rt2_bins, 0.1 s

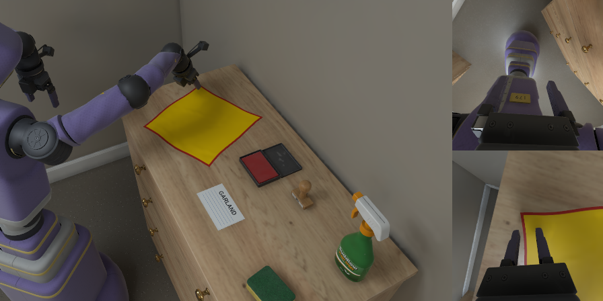R 529 -363 897, 43 -16 -89, -35 -94 0, 26. L 224 -35 988, 0 0 -100, 0 -100 0, 68. Camera -471 -773 1756, 65 19 -74, 30 -95 1

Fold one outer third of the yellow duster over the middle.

0 131 128 125 128 125 128 156 128 128 128 128 128 128 0
